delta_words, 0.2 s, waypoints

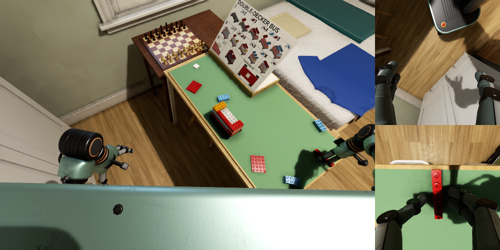R 646 776 233, 0 100 0, -82 0 -58, 36, tips 0 -27 146, 12 26 147, -12 26 147. L -255 620 146, 0 100 0, -38 0 -92, 126, tips 0 75 145, 12 -74 147, -12 -74 147. Base. Camera 817, 0 89 46, 100 0 0

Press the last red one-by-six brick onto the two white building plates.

R down 5 tipaway 0 close 1t500500500i500500500m500500500 L right 0 B500500500
